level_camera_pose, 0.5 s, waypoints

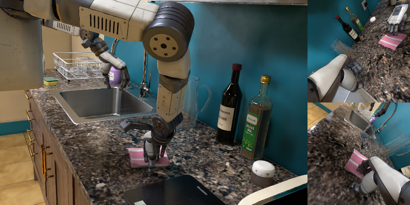R 18 443 769, -1 100 5, -16 -5 99, 38, tips 16 20 124, 21 73 125, 4 73 125, -13 73 122, -27 76 109. L -133 293 1083, 0 100 0, -100 0 9, 32, tips 15 -23 124, 21 -70 125, 4 -70 125, -13 -70 121, -28 -72 109. Camera 466, 2 31 95, 100 -7 0
R504611442499600505484495599038t500500500i500500500m500500500r500500500l500500500 L467573521500600500400500509032t500500500i500500500m500500500r500500500l500500500

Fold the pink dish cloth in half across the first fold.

R506587433500600501533499594038r499499500l499499500 Li500499500m500499500
